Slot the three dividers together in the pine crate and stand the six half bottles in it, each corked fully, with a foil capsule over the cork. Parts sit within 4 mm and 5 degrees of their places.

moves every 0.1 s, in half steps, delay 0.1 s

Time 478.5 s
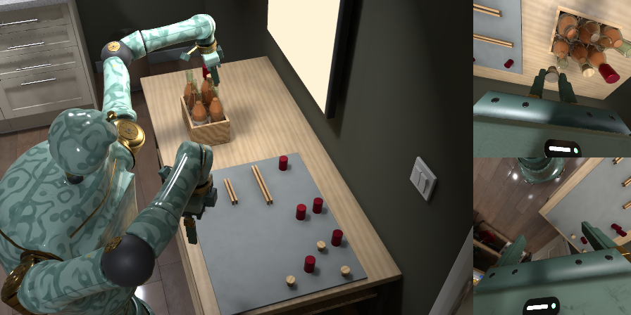C544 R473745449500600498522502597110e447687381 L477758622516599503469503595026e403712588

L494524513
L496522503
L500512498
hold
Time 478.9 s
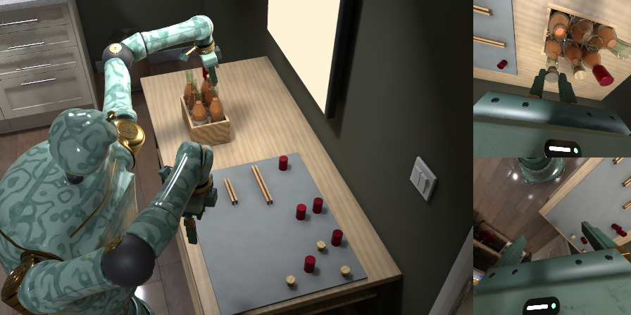C544 R473745449500600498522502597110e447687381 L476762626516599503469502595026e403715589

hold
L500502500
L500504500
L500506500
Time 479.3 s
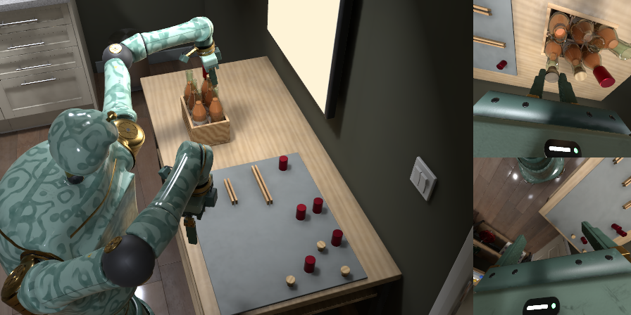C544 R473745449500600498522502597110e447687381 L476763626516599503469502595026e403715589

L500506500
L500508500
L498510500
L498512498
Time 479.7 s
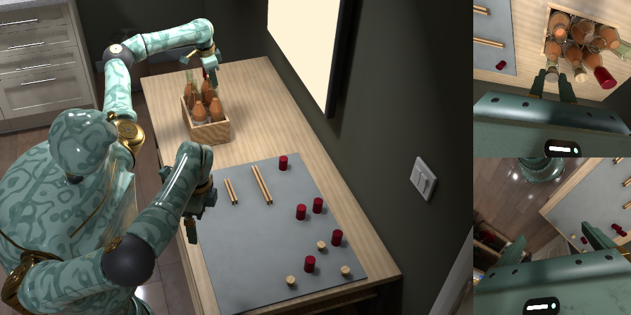C544 R473745449500600498522502597110e447687381 L476765626516599503469502595026e403715589

L498510498
L500510500
L500510500
L500510500
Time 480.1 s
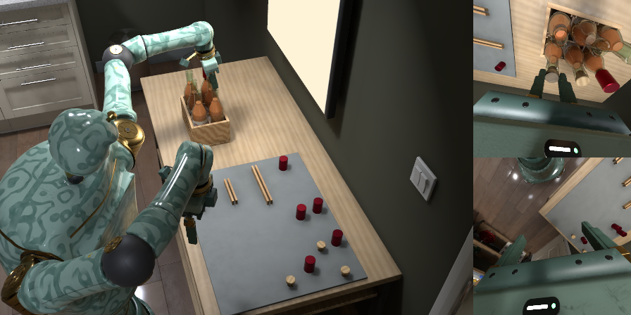C544 R473745449500600498522502597110e447687381 L476767626516599503469502595026e402716589

L500510500
L500510500
L500510500
L500510500
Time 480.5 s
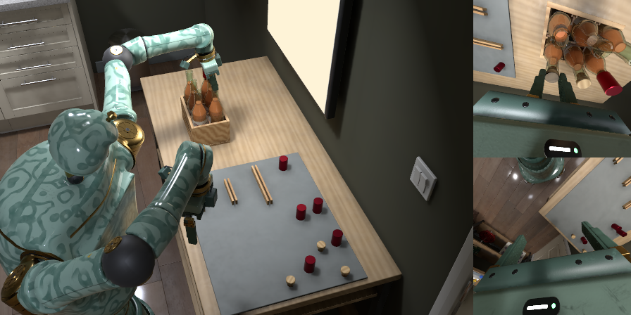C544 R473745449500600498522502597110e447687381 L476769626516599504469502595026e402717589

hold
hold
L500500502
hold
hold
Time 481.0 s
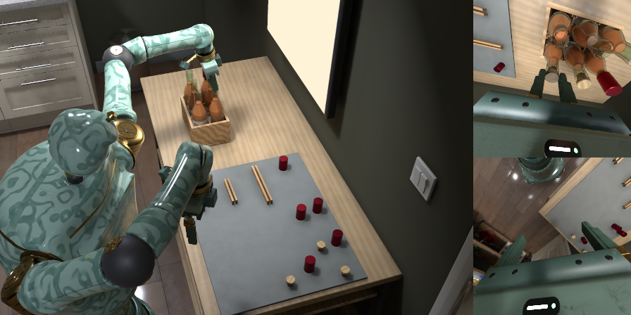C544 R473745449500600498522502597110e447687381 L476769626516599503469502595026e402717589

hold
L500502500500500500520
hold
hold
hold
